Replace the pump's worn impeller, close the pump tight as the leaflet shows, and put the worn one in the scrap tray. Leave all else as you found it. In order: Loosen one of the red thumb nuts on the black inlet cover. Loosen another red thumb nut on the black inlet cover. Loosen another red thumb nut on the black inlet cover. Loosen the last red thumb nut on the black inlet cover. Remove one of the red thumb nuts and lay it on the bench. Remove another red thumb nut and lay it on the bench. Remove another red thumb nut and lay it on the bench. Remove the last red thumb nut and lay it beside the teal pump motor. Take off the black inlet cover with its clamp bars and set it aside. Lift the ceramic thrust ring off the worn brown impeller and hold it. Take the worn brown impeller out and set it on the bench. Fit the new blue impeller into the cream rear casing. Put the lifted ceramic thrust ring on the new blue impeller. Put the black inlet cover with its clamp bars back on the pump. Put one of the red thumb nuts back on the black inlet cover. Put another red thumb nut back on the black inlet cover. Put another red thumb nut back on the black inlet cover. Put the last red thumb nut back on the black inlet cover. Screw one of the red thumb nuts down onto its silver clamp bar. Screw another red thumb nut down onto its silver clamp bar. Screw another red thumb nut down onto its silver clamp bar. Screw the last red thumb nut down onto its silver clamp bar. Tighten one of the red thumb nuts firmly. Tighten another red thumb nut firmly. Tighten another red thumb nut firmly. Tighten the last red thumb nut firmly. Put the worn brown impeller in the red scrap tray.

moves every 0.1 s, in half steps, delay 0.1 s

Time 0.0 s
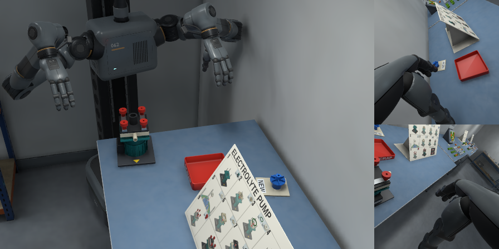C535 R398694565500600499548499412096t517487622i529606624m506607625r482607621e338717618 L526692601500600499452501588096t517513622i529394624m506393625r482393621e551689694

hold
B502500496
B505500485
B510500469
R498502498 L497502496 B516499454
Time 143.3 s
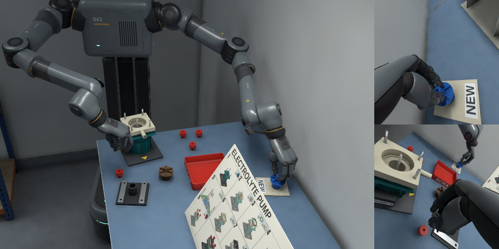C535 R444736547500600500600500503010t517533623i525558625m506559625r486543557e353672599 L583750529500600500448500585009t517466623i525440624m506442625r487460563e549685637

L498442500500516500500t501488497r500500497
L492432501500534500500t501488496i499507498m500508497
L482420501500548500500t501486495m500509496r500499497
L468412501500558502500t501484495i499508497
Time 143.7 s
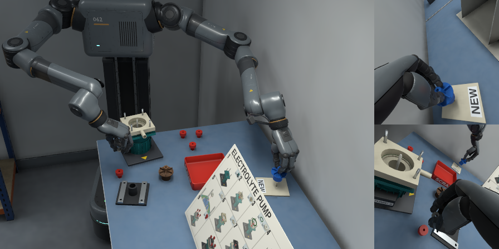C535 R444736547500600500600500503010t517533623i525558625m506559625r486543557e353672599 L582739529500600500459500591008t517466624i525441625m506442625r487460560e552679639

L445408500500564502500r500499498
L425412499500566502500r500499499
L407424502500564502500r500499499
L397436503500562500500
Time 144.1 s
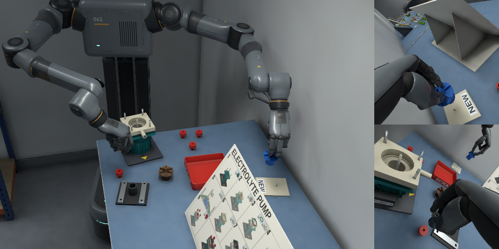C535 R444736547500600500600500503010t517533623i525558625m506559625r486543557e353672599 L571720529500600500504500600008t517466624i525441625m506443625r487459557e554671641

L390452506502560500500e497486490
L384462509502560502500
L383472513502558502500
L381480517502554502500
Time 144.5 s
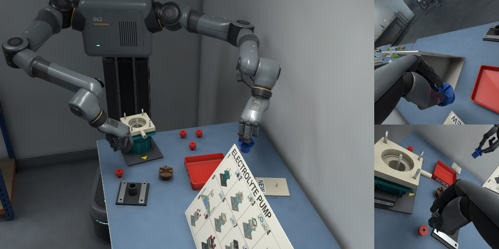C535 R444736547500600500600500503010t517533623i525558625m506559625r486543557e353672599 L544708531501600500553500585008t517466624i525441625m506443625r487458557e553669638

L382484525500552502500
L383488531500550502500
L384494537502548502500e492508487
L387498543502544502500e494504489
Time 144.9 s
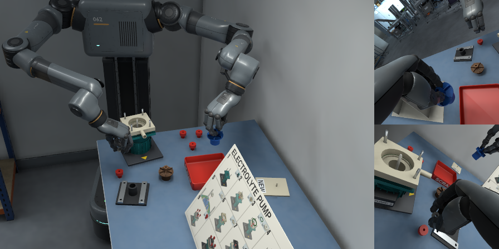C535 R444736547500600500600500503010t517533623i525558625m506559625r486543557e353672599 L522705536501600499578500562008t517466624i525441625m506443625r487458557e552670636

L390500551502542502500
L393500558502538502500
L396500562500534502500
L401502567500532502500t500485495r500499499
